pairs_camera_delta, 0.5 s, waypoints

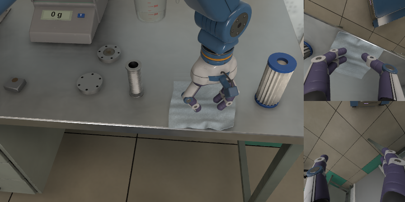R 456 211 419, 3 64 77, -63 -58 52, 126, tips 0 -75 146, 12 74 147, -12 74 147. L 129 7 657, 5 64 77, -97 23 -13, 35, tips 0 26 144, 12 -26 146, -12 -26 146. Camera 565, -4 -64 -77

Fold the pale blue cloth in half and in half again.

R: position x=+0 y=+0 z=+0 rotation rx=+0.1 ry=+0.1 rz=-0.1 | L: position x=-6 y=-25 z=+6 rotation rx=-0.9 ry=-21.8 rz=-26.2 grip=+9 thumb thumb_x=+0 thumb_y=+5 thumb_z=+2 index index_x=+0 index_y=-4 index_z=+1 middle middle_x=+0 middle_y=-4 middle_z=+1
